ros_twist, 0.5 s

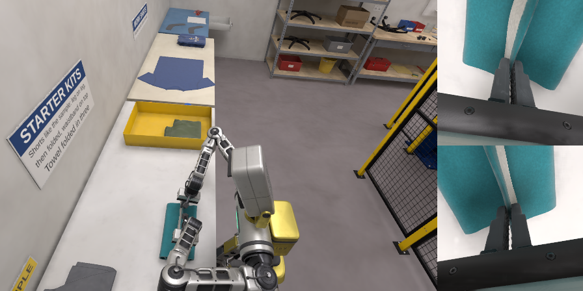R 345 -223 869, 28 0 -96, 96 -1 28, 6. L 347 -3 868, 28 0 -96, -96 0 -28, 4. Base. Camera 295 496 2010, -9 -72 -68, -99 3 11

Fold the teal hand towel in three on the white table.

right_twist: {linear: {x: -0.026, y: -0.001, z: -0.034}, angular: {x: -0.01, y: -0.02, z: 0.00}}
right_gripper: {position: 0.007}
left_twist: {linear: {x: -0.029, y: 0.000, z: -0.034}, angular: {x: 0.00, y: -0.02, z: 0.00}}
left_gripper: {position: 0.001}
cmd_vel: {linear: {x: 0.000, y: 0.000}, angular: {z: 0.000}}
